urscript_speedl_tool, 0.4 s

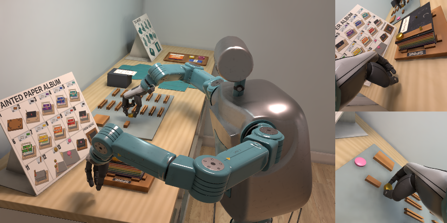R -100 668 1696, 0 100 0, -95 0 30, 9, tips 15 30 124, 15 64 125, 7 45 63. L -155 669 1107, 0 100 0, 51 1 -86, 10, tips 15 -34 125, 21 -59 125, 4 -59 125. Base. Camera 717, 3 35 93, 100 -9 0

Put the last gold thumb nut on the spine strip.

speedl(in_tool([0.097, -0.033, -0.094, 0.00, 0.00, -0.39]), a=5) # right
rq_move(255) # right
set_thumb([0.000, 0.000, 0.000]) # right
set_index([0.000, 0.000, 0.000]) # right
set_middle([0.000, 0.000, 0.000]) # right
speedl(in_tool([0.000, 0.000, 0.000, 0.00, 0.00, 0.00]), a=5) # left
rq_move(228) # left
set_thumb([0.000, 0.000, 0.000]) # left
set_index([0.000, 0.000, 0.000]) # left
set_middle([0.000, 0.000, 0.000]) # left
set_base([0.000, 0.000, 0.000])
